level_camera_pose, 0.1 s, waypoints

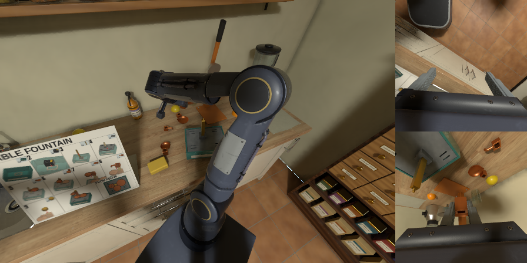R -71 397 533, 25 77 59, -92 0 39, 25. L -574 425 -154, 0 100 0, -59 0 -81, 110. Base. Head -54 48. Camera 638, 0 74 67, 100 0 0
R482599383525577559408500539025 L357606212500600500441500419110 B500500500 E500500

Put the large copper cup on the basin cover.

R490598381541577549422501563000 E503500
